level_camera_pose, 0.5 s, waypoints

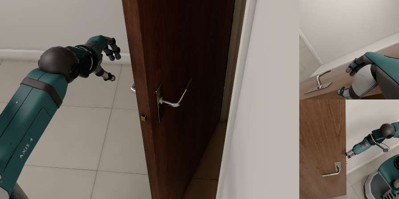R -141 667 663, 36 91 21, 7 -25 97, 43, tips 15 18 125, 21 76 125, 4 76 125. Camera 1888, -5 77 64, 100 7 0
R465667416536591521507475597043t500500500i500500500m500500500

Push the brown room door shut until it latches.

R470682435561561551479450584044
